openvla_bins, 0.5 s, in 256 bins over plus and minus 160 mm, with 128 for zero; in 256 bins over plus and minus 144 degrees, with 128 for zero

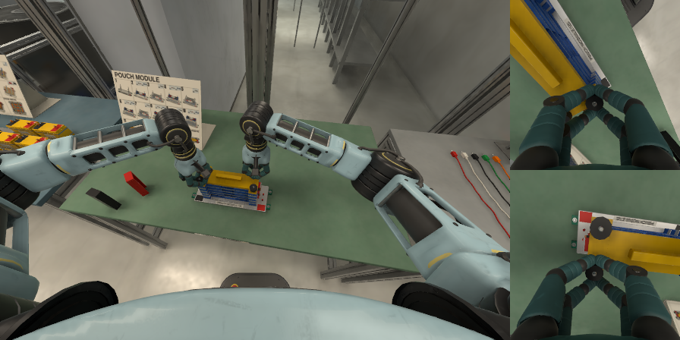R 4 7 588, 0 58 82, -100 -2 1, 0, tips 19 -5 130, 19 7 130, -19 8 131, -19 -4 131. L -187 31 570, 0 58 82, -68 60 -42, 0, tips 19 5 130, 19 -7 131, -19 -4 130, -19 8 131. Base. Head 0 54. Camera 622, 0 -58 -82

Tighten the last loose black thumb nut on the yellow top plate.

129 128 128 128 128 128 27 128 122 129 128 134 130 128 135 130 128 119 130 129 128 128 128 128 128 28 128 133 129 128 120 130 128 120 130 128 135 130 128 128 128 128 128
